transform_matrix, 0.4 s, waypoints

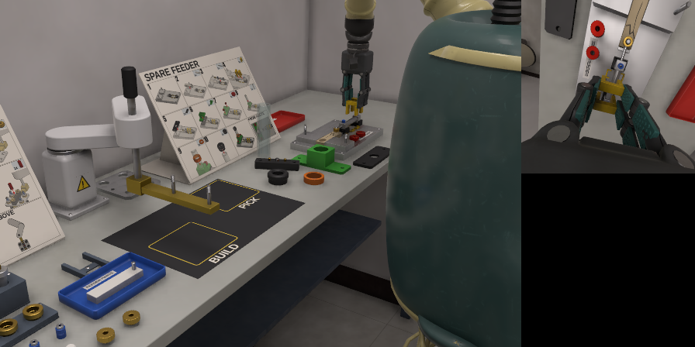R 571 -656 964, 0 0 -100, 100 -3 0, 35. Base. Camera -132 960 1449, 50 -78 -38, -84 -54 0
matrix: 0.028 1.000 -0.001 0.571 1.000 -0.028 0.000 -0.656 0.000 -0.001 -1.000 0.964; gripper: 0.035
base: 0.000 0.000 0.000

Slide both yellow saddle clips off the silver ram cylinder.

matrix: 0.028 1.000 -0.004 0.522 1.000 -0.028 0.000 -0.664 0.000 -0.004 -1.000 0.929; gripper: 0.024
